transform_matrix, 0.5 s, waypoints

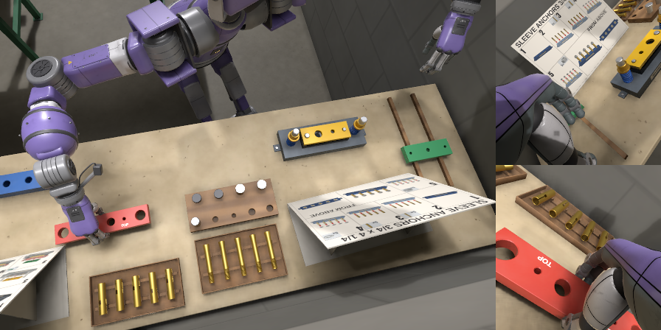R 358 -597 43, 0 0 -100, 94 -35 0, 43, tips 15 19 124, 23 77 125, 7 77 126, -10 43 56. L 505 438 209, 0 0 -100, -71 71 0, 50, tips 15 -14 124, 24 -79 125, 6 -79 125, -10 -40 66. Base. Camera 657 -340 920, -23 21 -95, 56 82 4
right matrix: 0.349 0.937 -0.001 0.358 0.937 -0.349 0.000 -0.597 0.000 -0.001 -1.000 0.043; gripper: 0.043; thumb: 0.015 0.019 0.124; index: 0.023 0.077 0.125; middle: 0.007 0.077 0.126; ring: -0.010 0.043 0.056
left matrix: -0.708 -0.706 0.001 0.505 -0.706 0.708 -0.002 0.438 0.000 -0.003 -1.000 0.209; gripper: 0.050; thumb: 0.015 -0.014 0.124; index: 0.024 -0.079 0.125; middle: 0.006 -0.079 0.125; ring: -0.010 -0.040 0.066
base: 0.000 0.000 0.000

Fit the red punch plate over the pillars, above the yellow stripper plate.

right matrix: 0.349 0.937 -0.001 0.376 0.937 -0.349 -0.001 -0.558 -0.001 -0.001 -1.000 0.099; gripper: 0.028; thumb: 0.019 0.052 0.114; index: 0.022 0.060 0.122; middle: 0.006 0.059 0.120
left matrix: -0.708 -0.706 0.002 0.504 -0.706 0.708 -0.003 0.439 0.001 -0.003 -1.000 0.209; thumb: 0.015 -0.015 0.124; ring: -0.010 -0.040 0.065
